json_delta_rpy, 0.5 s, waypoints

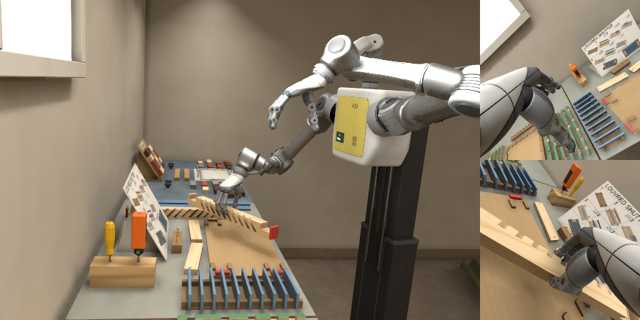R 534 -166 962, 0 0 -100, 89 45 0, 33, tips 15 26 134, 25 73 135, 6 76 135, -11 75 131. L 498 323 1366, 0 0 -100, -98 21 0, 104, tips 9 10 133, 25 -112 135, 6 -113 135, -11 -113 131. Base. Camera 977 1387 1475, -29 -94 -18, -96 28 6

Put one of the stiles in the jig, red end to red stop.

{"right": {"position": {"x": -29.7, "y": 101.8, "z": -19.9}, "rotation": {"roll": -0.4, "pitch": 0.0, "yaw": -18.9}, "grip": 0.17, "thumb": {"thumb_x": 4.0, "thumb_y": 40.9, "thumb_z": -16.9}, "index": {"index_x": -2.7, "index_y": -21.8, "index_z": -7.5}, "middle": {"middle_x": -0.5, "middle_y": -13.0, "middle_z": -4.1}, "ring": {"ring_x": 0.2, "ring_y": -4.7, "ring_z": -0.9}}, "left": {"position": {"x": 0.4, "y": 1.1, "z": -0.4}}, "base": {"forward": 0.0, "left": 0.1, "turn_left": 0.0}}
